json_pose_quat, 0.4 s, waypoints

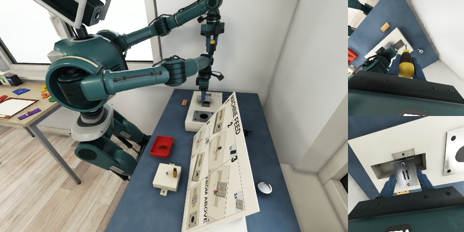R 535 63 89, -1 0 -100, -34 -94 0, 55. L 590 161 321, 0 1 -100, 94 34 0, 29. Base. Camera 316 -705 577, 4 79 -62, 99 -10 -7
{"right": {"position": [0.535, 0.063, 0.089], "rotation": [0.000, 0.985, -0.172, -0.003], "gripper": 0.055}, "left": {"position": [0.590, 0.161, 0.321], "rotation": [0.000, -0.575, -0.818, -0.003], "gripper": 0.029}, "base": [0.000, 0.000, 0.000]}

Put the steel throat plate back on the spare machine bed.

{"right": {"position": [0.549, 0.055, 0.081], "rotation": [0.001, 0.985, -0.172, 0.000], "gripper": 0.046}, "left": {"gripper": 0.000}}
